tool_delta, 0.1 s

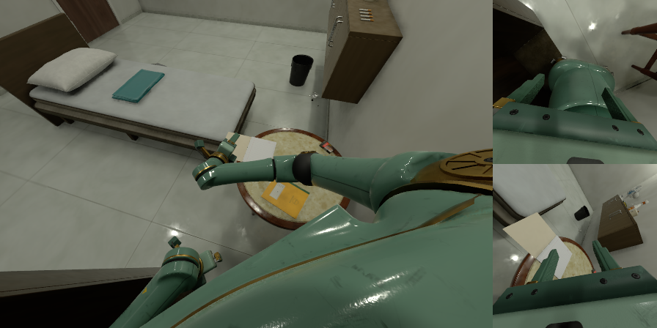R -56 512 413, 29 36 89, 44 -87 21, 65. L -145 633 -11, 1 100 -1, 88 0 48, 110. Camera 1248, 0 85 52, 100 0 0

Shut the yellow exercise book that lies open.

R493482508500500500500 L500500521500500500500
